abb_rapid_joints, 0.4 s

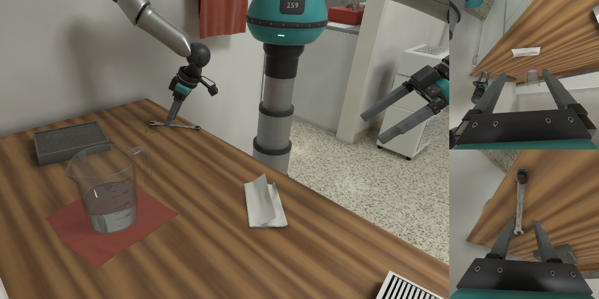R joints 56 79 -123 138 -152 82 -1, 108 -342 932, -7 -40 -91, 99 -14 -1, 43. L joints 65 54 -72 83 120 -67 -71, 452 140 1103, 1 -72 -69, 100 6 -4, 80. Torso joints 421. Camera 1064 -143 1390, -86 -2 -51, -4 100 3
T_ROB_R: MoveAbsJ [55.7,78.9,-123.1,138.0,-152.4,81.7,-1.0], vmax, fine, tool0;
T_ROB_R: g_MoveTo 43.3;
T_ROB_L: MoveAbsJ [64.9,54.4,-72.3,82.7,120.4,-66.8,-70.6], vmax, fine, tool0;
T_ROB_L: g_MoveTo 80.0;
Set_torso [420.8];

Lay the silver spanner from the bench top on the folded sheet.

T_ROB_R: MoveAbsJ [52.3,76.1,-124.3,135.9,-155.4,80.6,2.9], vmax, fine, tool0;
T_ROB_R: g_MoveTo 43.6;
T_ROB_L: MoveAbsJ [64.9,54.4,-72.3,82.8,120.4,-66.8,-70.6], vmax, fine, tool0;
